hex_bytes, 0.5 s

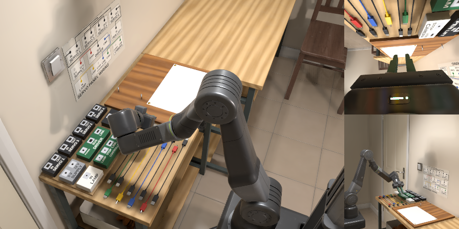R -82 930 870, 30 64 71, -92 0 39, 20. Base. Camera 1045, 0 72 69, 100 -1 0

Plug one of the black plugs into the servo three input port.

98B808947800800800D0A800800800
